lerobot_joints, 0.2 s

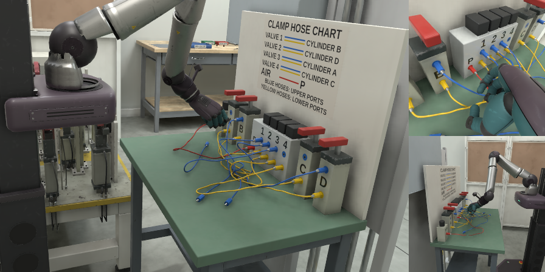R joints 15 59 39 116 56 -61 6, 554 75 978, 43 25 -86, 47 -88 -2, 11, tips 17 28 107, 17 66 108, 7 43 74, -10 40 66, -21 39 60. Torso joints 846. Base. Camera -162 -1027 1393, 49 81 -33, 86 -50 7
{"j1.pos": 15.2, "j2.pos": 59.3, "j3.pos": 39.5, "j4.pos": 115.6, "j5.pos": 56.0, "j6.pos": -61.5, "j7.pos": 5.8, "grip.pos": 12, "thumb_x.pos": 17.1, "thumb_y.pos": 28.1, "thumb_z.pos": 106.6, "index_x.pos": 17.4, "index_y.pos": 65.6, "index_z.pos": 108.0, "middle_x.pos": 6.6, "middle_y.pos": 43.3, "middle_z.pos": 73.8, "ring_x.pos": -9.6, "ring_y.pos": 40.4, "ring_z.pos": 65.5, "little_x.pos": -21.0, "little_y.pos": 38.6, "little_z.pos": 59.5, "t1.pos": 846.3, "forward.pos": 0.0, "left.pos": 0.0, "turn_left.pos": 0.0}

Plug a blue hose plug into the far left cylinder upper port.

{"j1.pos": 9.6, "j2.pos": 64.6, "j3.pos": 37.7, "j4.pos": 114.6, "j5.pos": 44.1, "j6.pos": -60.3, "j7.pos": 5.6, "grip.pos": 12, "thumb_x.pos": 16.3, "thumb_y.pos": 27.6, "thumb_z.pos": 107.2, "index_x.pos": 17.1, "index_y.pos": 65.3, "index_z.pos": 107.9, "middle_x.pos": 6.6, "middle_y.pos": 43.6, "middle_z.pos": 73.2, "ring_x.pos": -9.7, "ring_y.pos": 40.4, "ring_z.pos": 65.3, "little_x.pos": -20.7, "little_y.pos": 38.6, "little_z.pos": 59.5, "t1.pos": 846.2, "forward.pos": 0.0, "left.pos": 0.0, "turn_left.pos": 0.0}
